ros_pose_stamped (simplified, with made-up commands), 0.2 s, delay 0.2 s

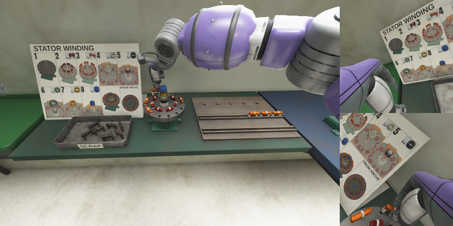R 666 30 120, 4 1 -100, 93 36 5, 0, tips 15 36 124, 17 57 126, 7 45 63, -10 43 56. L 495 418 204, 0 0 -100, -91 -42 0, 21, tips 15 -22 124, 15 -71 125, 6 -43 74, -10 -40 66. Base. Head -3 41. Camera 202 -4 385, 75 -3 -66, -4 -100 0
right_pose: {position: {x: 0.6655, y: 0.0302, z: 0.1196}, orientation: {x: 0.568, y: 0.823, z: 0.019, w: 0.014}}
right_gripper: {position: 0.0004}
right_thumb: {thumb_x: 0.0152, thumb_y: 0.0355, thumb_z: 0.1236}
right_index: {index_x: 0.0167, index_y: 0.0568, index_z: 0.1256}
right_middle: {middle_x: 0.0065, middle_y: 0.0450, middle_z: 0.0627}
right_ring: {ring_x: -0.0100, ring_y: 0.0434, ring_z: 0.0559}
left_pose: {position: {x: 0.4947, y: 0.4180, z: 0.2038}, orientation: {x: 0.844, y: -0.537, z: 0.001, w: 0.002}}
left_gripper: {position: 0.0206}
left_thumb: {thumb_x: 0.0152, thumb_y: -0.0217, thumb_z: 0.1241}
left_index: {index_x: 0.0154, index_y: -0.0714, index_z: 0.1250}
left_middle: {middle_x: 0.0060, middle_y: -0.0433, middle_z: 0.0742}
left_ring: {ring_x: -0.0097, ring_y: -0.0405, ring_z: 0.0656}
base: {forward: 0.0000, left: 0.0000, turn_left: 0.000}
head: {pan: -0.044, tilt: 0.716}

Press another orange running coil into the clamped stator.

right_pose: {position: {x: 0.6636, y: 0.0312, z: 0.1093}, orientation: {x: 0.568, y: 0.823, z: 0.019, w: 0.016}}
right_gripper: {position: 0.0000}
right_thumb: {thumb_x: 0.0171, thumb_y: 0.0516, thumb_z: 0.1175}
right_index: {index_x: 0.0190, index_y: 0.0402, index_z: 0.1185}
right_middle: {middle_x: 0.0065, middle_y: 0.0450, middle_z: 0.0633}
right_ring: {ring_x: -0.0100, ring_y: 0.0435, ring_z: 0.0559}
left_pose: {position: {x: 0.4946, y: 0.4180, z: 0.2039}, orientation: {x: 0.844, y: -0.537, z: 0.001, w: 0.002}}
left_gripper: {position: 0.0204}
left_thumb: {thumb_x: 0.0155, thumb_y: -0.0218, thumb_z: 0.1241}
left_index: {index_x: 0.0153, index_y: -0.0714, index_z: 0.1249}
left_middle: {middle_x: 0.0058, middle_y: -0.0434, middle_z: 0.0736}
left_ring: {ring_x: -0.0098, ring_y: -0.0405, ring_z: 0.0657}
base: {forward: 0.0001, left: 0.0000, turn_left: 0.000}
